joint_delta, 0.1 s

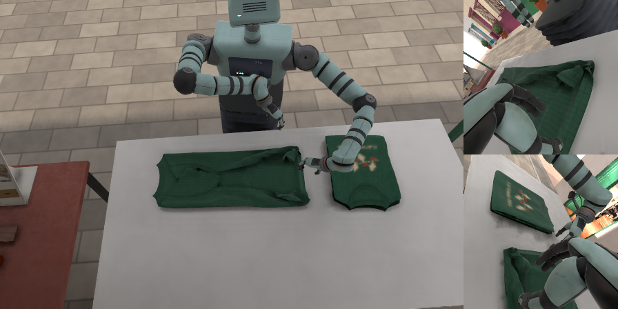R joints 119 26 -89 124 78 -66 102, 310 129 171, 0 0 -100, 58 82 0, 45, tips 13 10 104, 18 68 105, 4 68 105. L joints 57 68 -43 84 149 -105 -50, 487 294 101, 0 0 -100, 30 95 0, 45, tips 13 -10 104, 17 -68 105, 3 -68 105. Torso joints 215. Base. Camera 1114 91 1284, -49 -10 -87, -13 99 -4

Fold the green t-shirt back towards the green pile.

R500500500500500500500501t500500500m500500500 L488501501529502505499498t500497500i500502500m500500500 B500500500
